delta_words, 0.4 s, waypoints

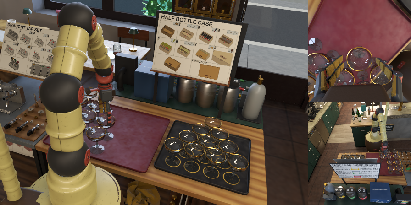R -189 810 1095, 1 100 0, 37 -1 -93, 110. Camera 944, 4 54 84, 100 -7 0

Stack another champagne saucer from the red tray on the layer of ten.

R right 2 down 15 away 1 tipaway 0 close 20
